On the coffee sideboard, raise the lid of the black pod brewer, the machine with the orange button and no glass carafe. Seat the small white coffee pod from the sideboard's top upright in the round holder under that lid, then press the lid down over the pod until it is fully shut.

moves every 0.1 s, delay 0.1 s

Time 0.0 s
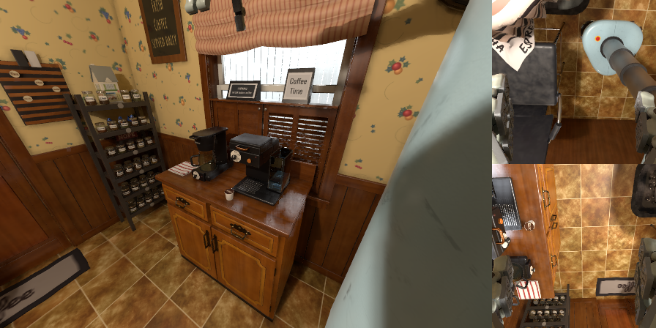C527 R490474350500600500448500414104e561405316 L416500181500600500552500585104e452415115

hold
R500502500 L500502500
R500507500e500508500 L500507500e500508500
R500515500e500516500 L500515500e501516500
R500522500e500522500 L500522500e500523500
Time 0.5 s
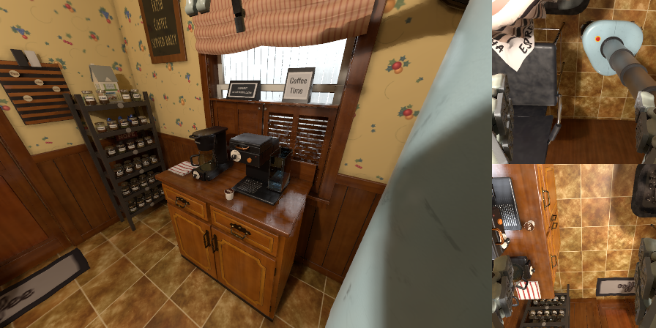C527 R490474350500600500448500414104e561405316 L416501181500600500552500585104e452415115

R500526500e501524502 L500527500e496526498
R501527500e501524502 L500527500e496526498
R500525500e501523502 L500525500e498524499
R500522500e500522500 L501521500e500522500
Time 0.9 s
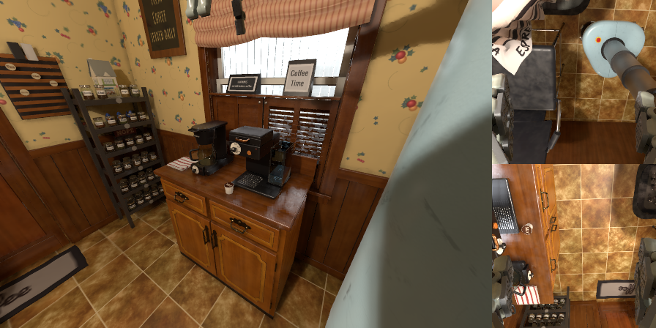C527 R490476350500600500448500414104e561405317 L416502181500600500552500585104e451415115

R501521499e500521500 L501520500e501521500
R501519499e500521499 L500519499e501521500
R500521500e500522500 L500521499e500522500
R500521500e500522500 L500522500e500523500
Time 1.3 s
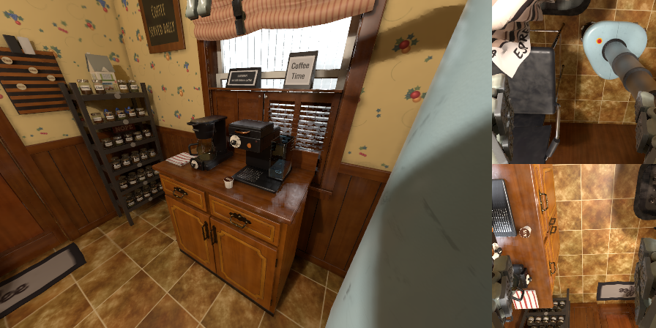C527 R490476350500600500448500414104e561406317 L416502181500600500552500585104e451416115

R500521500e500522500 L500521500e500522500
R500517500e500520498 L500517500e503520501
R501511500e499515497 L501510500e505514501
hold
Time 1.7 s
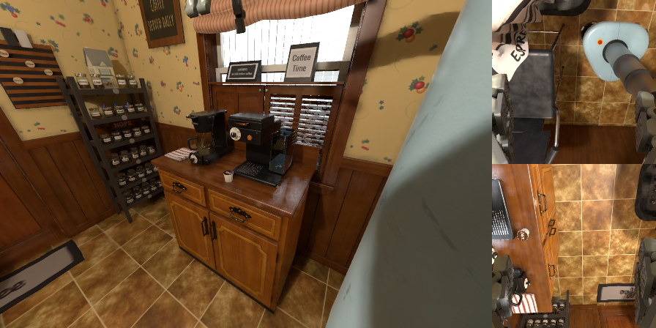C527 R490474350500600500448500414104e561405316 L417500181500600500552500585104e452416115

hold
hold
hold
hold
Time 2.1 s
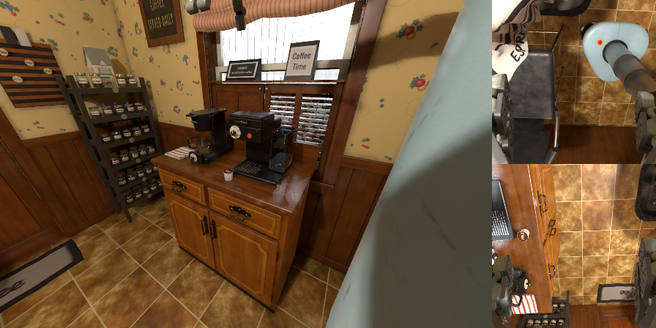C527 R490474350500600500448500414104e561405316 L417500181500600500552500585104e452415115

hold
R502502502501500499500
R505507506503501496500
R510513512505501493500
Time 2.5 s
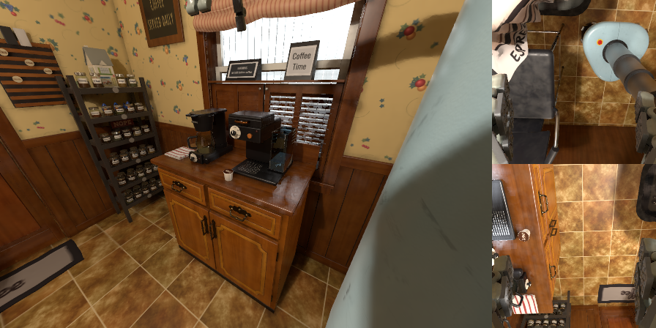C527 R491475351502600502448503415104e561406317 L417500181500600500552500585104e452415115

R514518517507501490500
R518522522509501487500 L500500500
R521524527512502485500
R523525531514501484500
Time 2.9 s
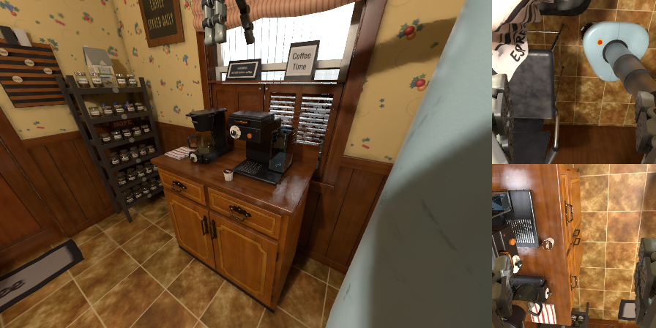C527 R498484360519597513448521417104e558408321 L417500181500600500552500585104e452415115

R524525534517500482500
R523524537519498482500
R521522539522497482500
R518520540523495484500
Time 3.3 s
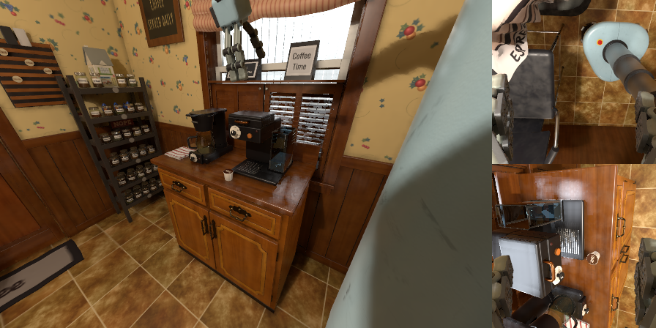C527 R507494375541584537459553426104e552413328 L417500181500600500552500585104e452416115

R513518539524492485500
R507515537525490487500
R500514534525487490500
R493513530524485493500
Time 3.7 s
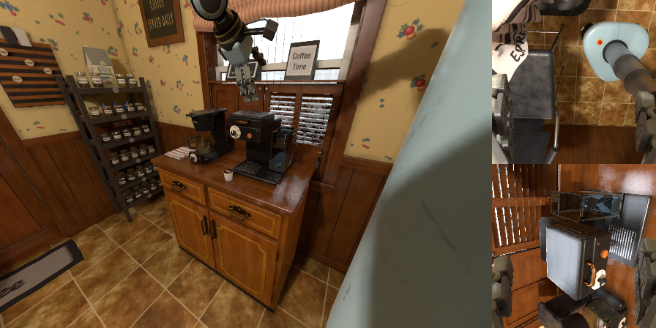C527 R510501390547558567479581445104e546420336 L417500181500600500552500585104e452416115

R487514525522484496500
R483514519520482499500
R479514513517481501500
R477514507515481503500
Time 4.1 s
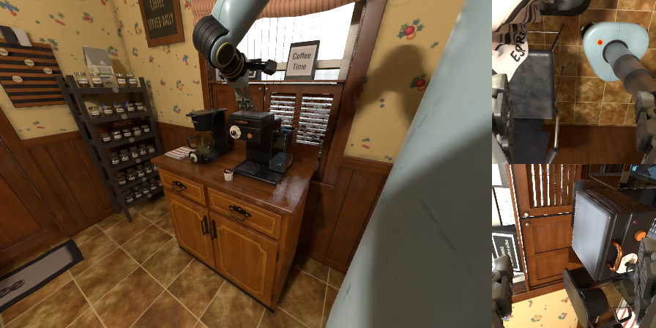C527 R504507398530535589492594466104e541428343 L417500181500600500552500585104e452415115

R477514502513482504500
R478513498510483505500
R480512495507484505500
R483510494506486505500
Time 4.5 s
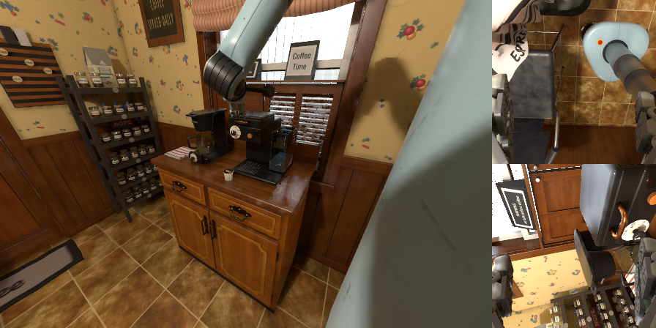C527 R495512398506522597492597479104e539435347 L417500181500600500552500585104e452415115

R486509493504489505500
R489507494503492504500
R493504496501494502500
R497502498
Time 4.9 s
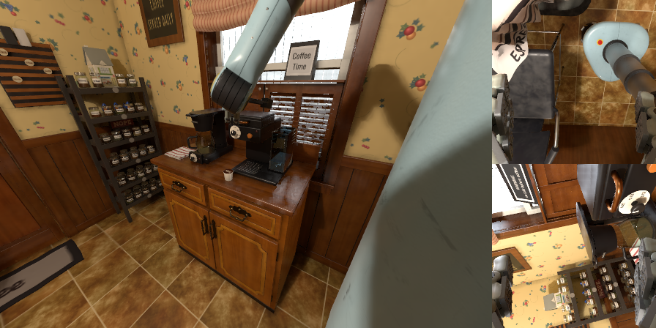C527 R491515396493517598490598482104e538439349 L417500181500600500552500585104e452415115

hold
hold
hold
R499500499 L500501500
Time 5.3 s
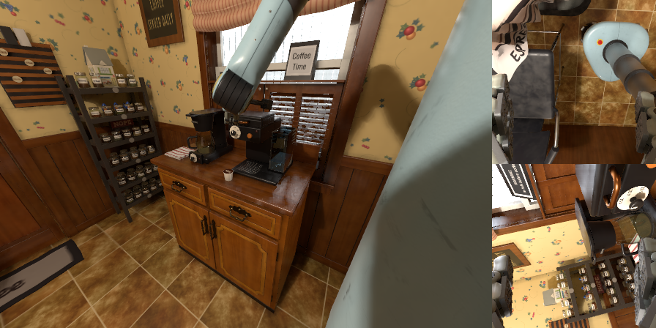C527 R490515396492518598490598482104e539439349 L417500181500600500552500585104e452415115

R500505500e499505500 L500505500e500506500
R500513500e500514501 L500512500e500514500
R500521500e500522501 L500521500e499522499
R500526500e496525501 L500526500e496526498
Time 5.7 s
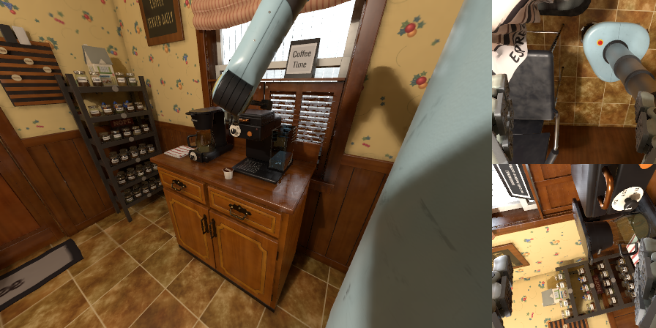C527 R490516396492518598490598482104e538439349 L417501181500600500552500585104e452416115

R500527500e495525502 L500527500e495527497
R500524500e497524501 L500525499e496525498
R500522499e500523501 L501522499e498524499
R501521499e501523501 L501521500e500523499
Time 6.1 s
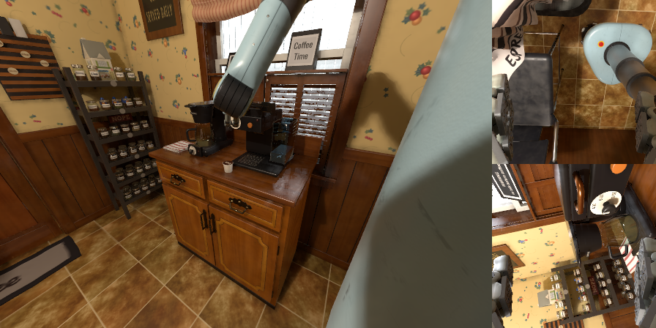C527 R490517396492517598490598482104e537440350 L417502181500600500552500585104e450417114

R501521500e502523501 L501520500e500523499
R500517500e506522501 L500517500e502521500
R500510500e509517501 L500510500e505515501
hold
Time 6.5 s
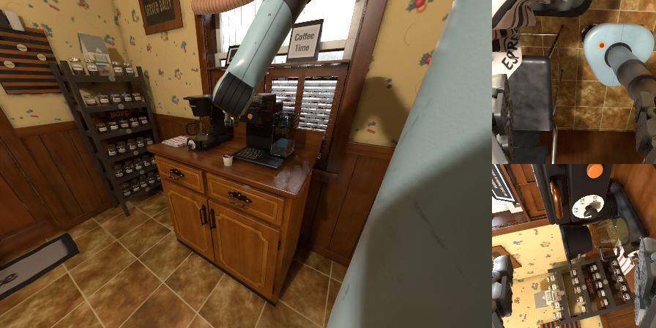C527 R491515396492518598490598482104e539440350 L417500181500600500552500585104e451417114

R501499500501500501500
hold
hold
R500500501500500500490
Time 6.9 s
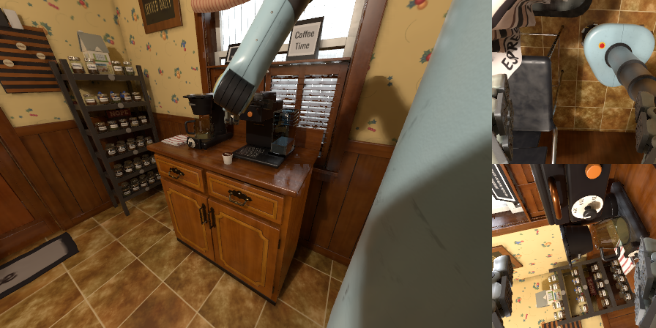C527 R491515396492517598489598482104e539440350 L417500181500600500552500585104e452416114

R501499505500501499500
R502498510501503498475
R503497514502504498500
R503497517503505498475
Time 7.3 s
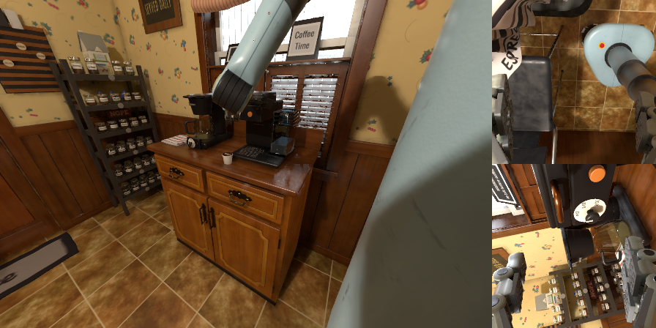C527 R491514400496515599491598484078e538440350 L417500181500600500552500585104e452416114

R505497519503506497500
R505497520503506497475
R505497519503506497500
R505497518503506497481
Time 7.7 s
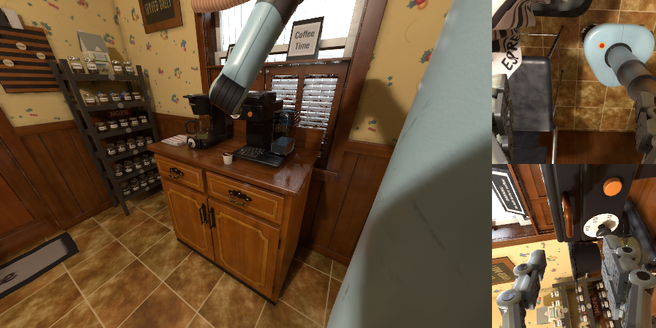C527 R493513408505511599493599489047e534440350 L417500181500600500552500585104e452416114

R504497515502505497500
R503497512501504498500
R502498506501502499500
hold
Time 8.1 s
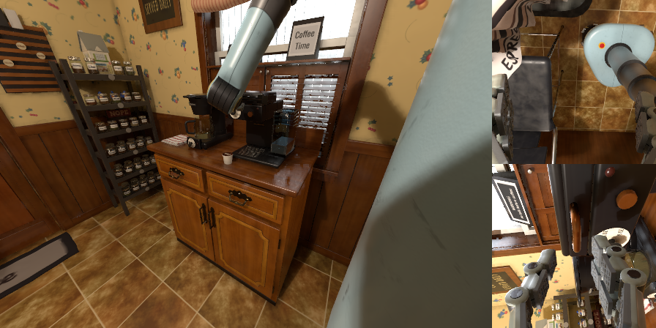C527 R494512413510508599496600492035e531440349 L417500181500600500552500585104e452416114

R500500500
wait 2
R500500502
R501502505500500500496
R501503508
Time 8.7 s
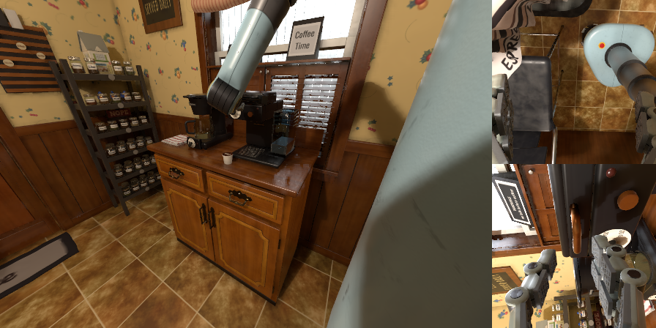C527 R494512414510508599496600492035e531441350 L417500181500600500552500585104e452416114

R501503509500500500495
R501503510
R501504510
R501502511
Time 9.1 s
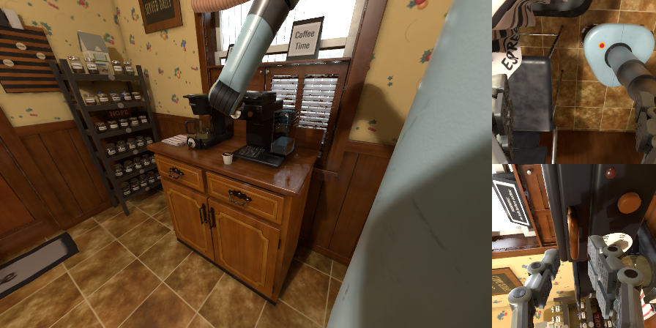C527 R495514417510508599496600492029e531443350 L417500181500600500552500585104e452416114

R500501511
R501500511
R501500510
R501500509
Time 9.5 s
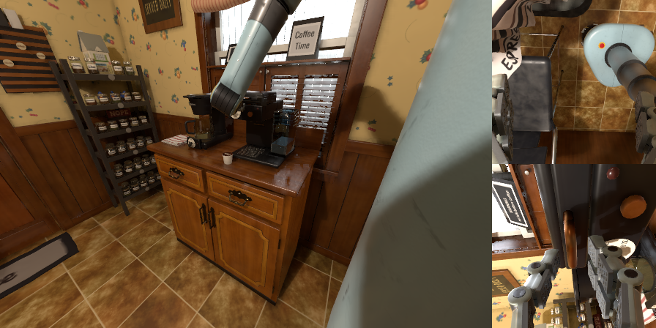C527 R495514422510508599496600492029e531444351 L417500181500600500552500585104e452416114

R501500507
hold
hold
hold
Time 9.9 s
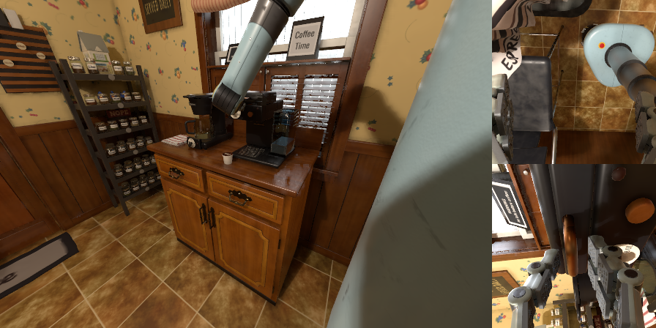C527 R495515425510508599496600492029e531445351 L417500181500600500552500585104e452416114

R500500500500500500471
hold
hold
hold
R501500499
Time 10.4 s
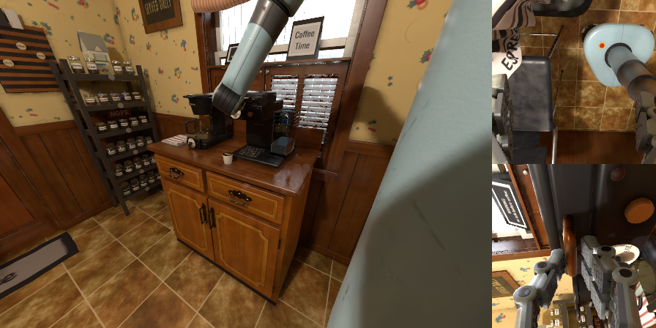C527 R495514425510508599496600493009e531445351 L417500181500600500552500585104e452416114

hold
hold
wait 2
R501499499499500501500
R501498499498500501500
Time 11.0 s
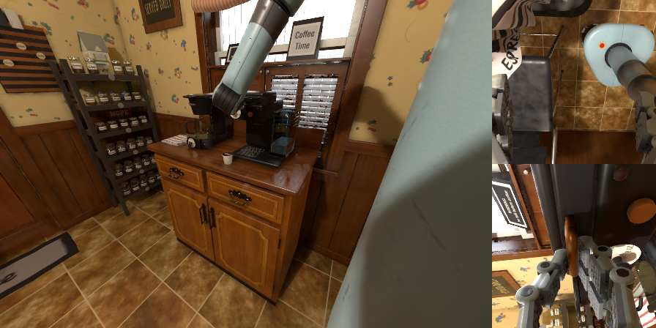C527 R495514425510508599496600492009e532444351 L417500181500600500552500585104e452416114

R501497499498500502500
R501495500498500502500
R501494500498500502500
R501493500498501503500
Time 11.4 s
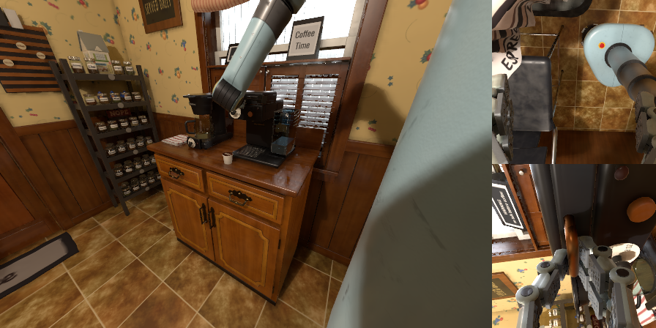C527 R495513425510512599495599488008e536443351 L417500181500600500552500585104e452416114

R501493501498501503500
R502493501498500503500
R502493502498500503500 L501500499
R502493503497501503500
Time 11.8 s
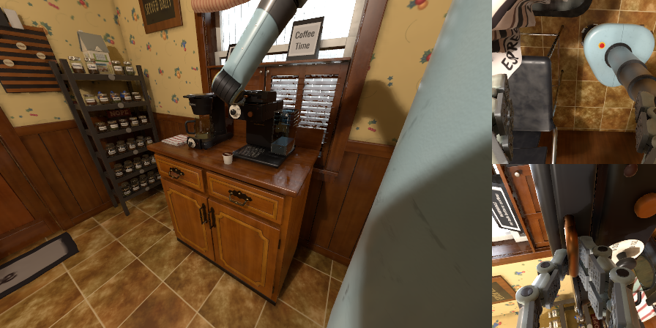C527 R495511425509517598492598484008e540441351 L417500181500600500552500585104e452417114

R502492503497501502500
R503492504498501502500
R503493504498501503500
R503493505498501503500
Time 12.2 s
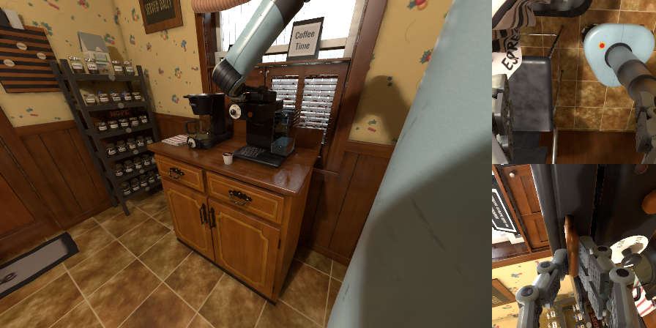C527 R495509425509522597490597479008e543440350 L417500181500600500552500585104e452417114

R504493505498501503500
R504494505498501503500
R504494504498501503500
R504494504498501502500
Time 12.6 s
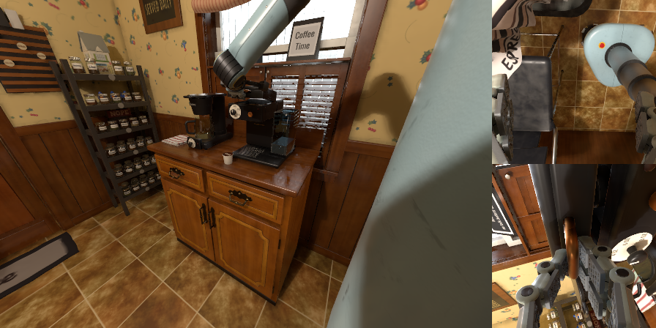C527 R496507426508527596487596474008e549439350 L417500181500600500552500585104e452417114

R504495504498502502500
R503495504499502502500
R503496504
hold
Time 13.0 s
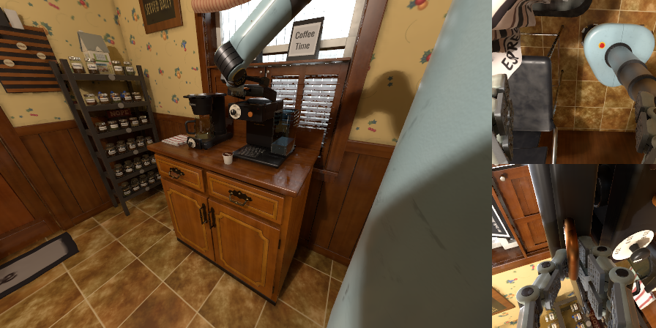C527 R496505426507531595485594471007e551439349 L417500181500600500552500585104e452417114

hold
R501496503500501502500
R500494502498502503500
R501492502498501503500
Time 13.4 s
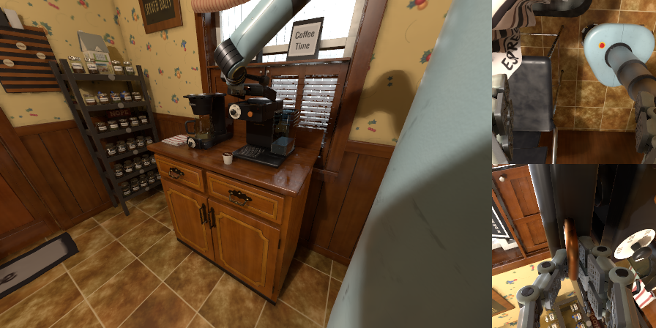C527 R495504426507533594483594469007e551438349 L417500181500600500552500585104e451417114

R501490502498501503500
R502488503497501504500
R502487504497501504500 L500499500
R503486505497501503500
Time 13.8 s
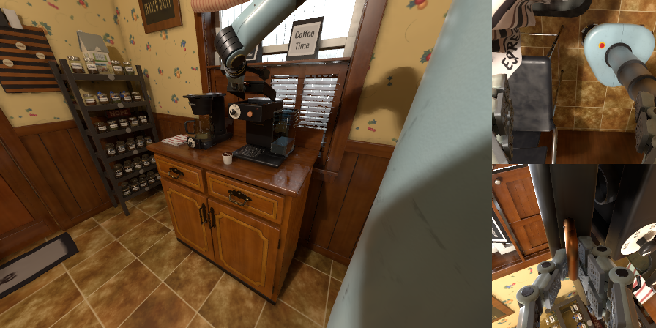C527 R496501426506538592480591463007e555437348 L417500180500600500552500585104e451417113

R504486506497501503500
R504486507496501504500
R504486507496501504500
R504486508496501504500
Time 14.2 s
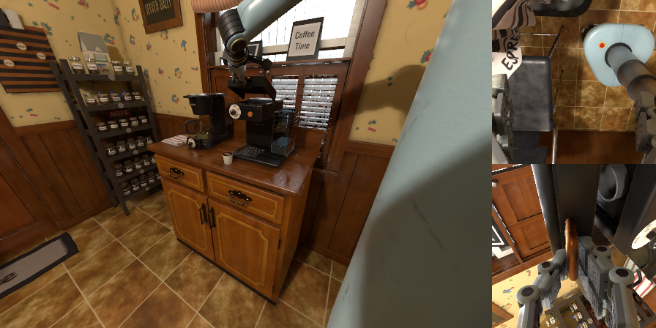C527 R497495428504545589476587457007e561437347 L417500181500600500552500585104e452417114

R505486508496502504500
R505486509496502504500
R505487510495502504500
R506488511495501504500
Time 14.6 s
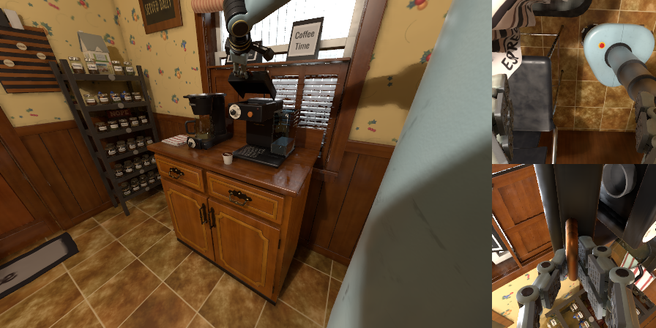C527 R498490430502552585472582451008e564436345 L417500181500600500552500585104e452416114

R506488511496501504500
R506490511496502504500
R506491511496502503500
R506492511496502503500
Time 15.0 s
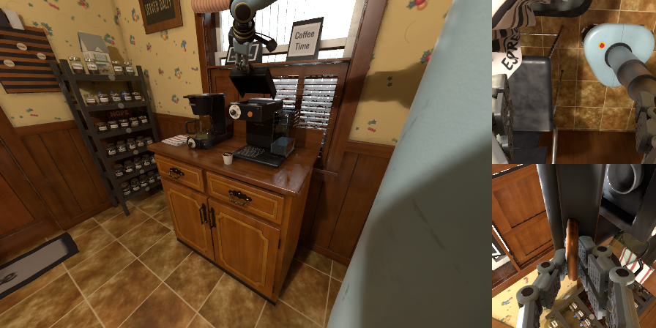C527 R500485433499558581469577445008e565436345 L417500181500600500552500585104e452416114

R506493511496502503500
R506494512497502503500
R506495512497502503500
R506496512498502502500
